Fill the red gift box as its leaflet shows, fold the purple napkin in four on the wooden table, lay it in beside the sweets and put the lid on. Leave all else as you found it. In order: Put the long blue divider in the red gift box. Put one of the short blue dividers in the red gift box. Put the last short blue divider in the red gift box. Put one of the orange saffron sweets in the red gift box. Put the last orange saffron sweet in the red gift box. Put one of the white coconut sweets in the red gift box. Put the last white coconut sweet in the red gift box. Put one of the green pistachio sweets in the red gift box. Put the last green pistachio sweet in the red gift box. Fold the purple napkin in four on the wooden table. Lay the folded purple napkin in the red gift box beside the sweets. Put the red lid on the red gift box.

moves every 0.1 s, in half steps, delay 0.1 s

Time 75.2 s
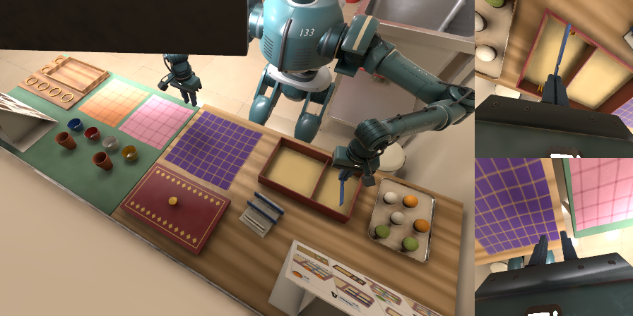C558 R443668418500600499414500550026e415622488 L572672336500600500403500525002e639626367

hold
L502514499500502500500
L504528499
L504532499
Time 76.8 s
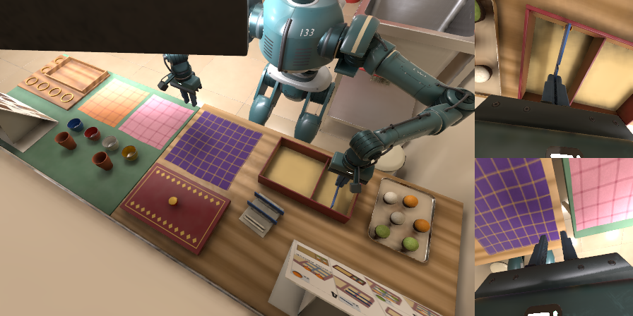C558 R443668418500600499414500550026e415622488 L572682336500600500412500548002e640629368

L500514500e500498500
L500520500e500498500
L500520500
L500524500
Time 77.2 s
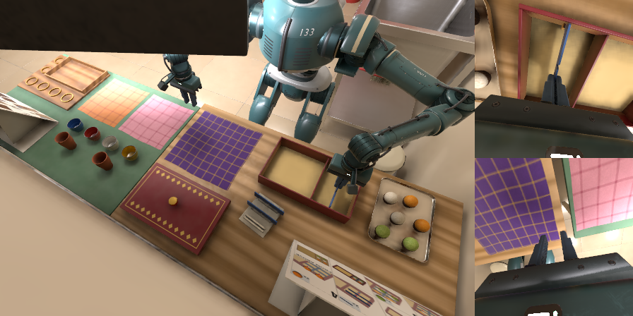C558 R443668418500600499414500550026e415622488 L572686336500600500413500550002e640629368

L500526500
L500528500
L500524500
L500514500
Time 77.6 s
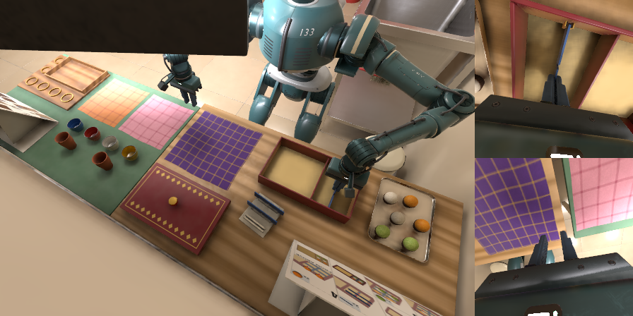C558 R443668418500600499414500550026e415622488 L572691336499600500413500550002e640630368

L502508499
hold
hold
L500500500
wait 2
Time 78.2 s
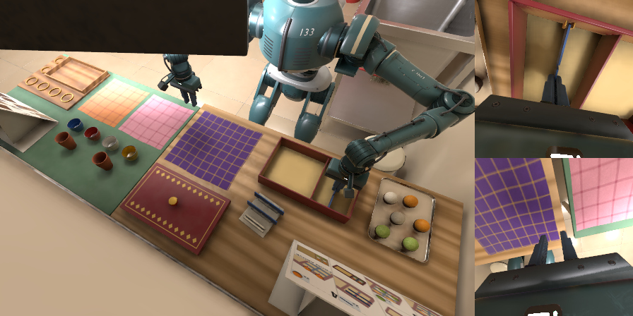C558 R443668418500600499414500550026e415622488 L572691336499600500413500550002e640630368

hold
L500502500500500500516
hold
hold
hold
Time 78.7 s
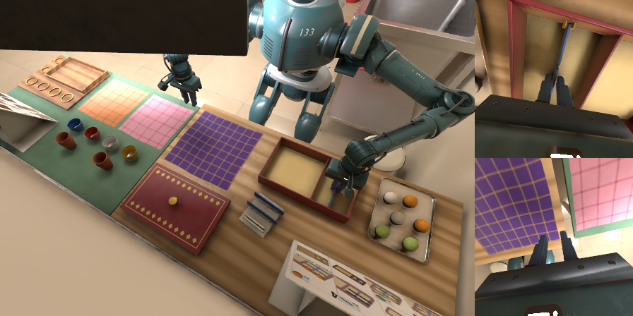C558 R443668418500600499414500550026e415622488 L572691336500600500413500550018e640630368

L500492500
L500478500
L500456500
L498430501
